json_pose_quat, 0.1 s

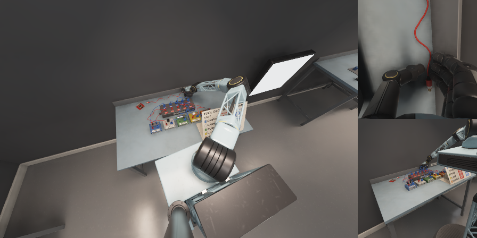R 883 -280 861, 53 17 -83, 84 -24 49, 18, tips 0 6 167, 30 46 178, 0 47 178, -30 47 178. Camera 3 176 1902, 49 -21 -85, -40 -92 0
{"arm": {"position": [0.883, -0.280, 0.861], "rotation": [0.107, 0.740, 0.606, 0.273], "gripper": 0.018, "thumb": [0.000, 0.006, 0.167], "index": [0.030, 0.046, 0.178], "middle": [0.000, 0.047, 0.178], "ring": [-0.030, 0.047, 0.178]}}

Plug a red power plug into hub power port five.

{"arm": {"position": [0.879, -0.279, 0.860], "rotation": [0.092, 0.746, 0.608, 0.256], "gripper": 0.022, "thumb": [0.000, 0.001, 0.167], "index": [0.030, 0.046, 0.179], "middle": [0.000, 0.046, 0.178], "ring": [-0.030, 0.046, 0.178]}}
